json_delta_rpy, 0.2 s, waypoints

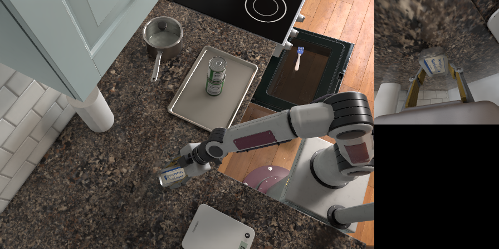R 566 335 60, 41 40 -82, -71 71 0, 65. Camera 419 516 1083, 17 -35 -92, -89 -45 1

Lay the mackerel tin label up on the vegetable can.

{"arm": {"position": {"x": 0.6, "y": -13.1, "z": 26.5}, "rotation": {"roll": 0.0, "pitch": 0.0, "yaw": -1.5}, "grip": 0.36}}
